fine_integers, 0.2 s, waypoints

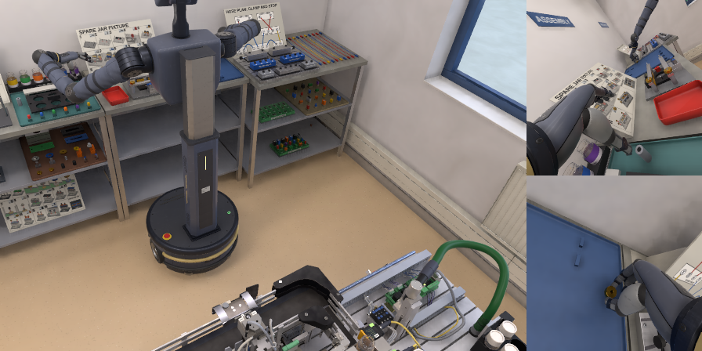R 643 -503 30, -1 0 -100, 92 -39 -1, 10, tips 15 29 124, 15 65 126, 7 44 67, -10 40 59, -21 40 53. L 582 328 143, 15 -48 -86, -25 83 -50, 96, tips 15 12 123, 21 -106 124, 4 -106 125, -13 -107 122, -28 -104 102. Base. Camera -1597 701 1247, 61 -45 -65, -53 -84 8
64290,-50345,3013,-26131,-17355,60,1032,1513,2893,12428,1496,6451,12559,691,4400,6656,-967,3980,5875,-2097,3991,5301,58180,32826,14294,-4399,29275,-7893,9600,1504,1198,12309,2110,-10566,12423,400,-10620,12530,-1254,-10690,12154,-2814,-10437,10222,0,0,0

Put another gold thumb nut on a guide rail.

64249,-50090,6365,-26090,-17420,37,0,1602,3747,12198,1694,5648,12313,690,4401,6386,-976,4041,5757,-2084,4048,5187,58145,32866,14302,-4400,29271,-7906,9600,1503,1198,12309,2112,-10566,12423,400,-10620,12530,-1256,-10691,12154,-2816,-10436,10223,-1,0,1
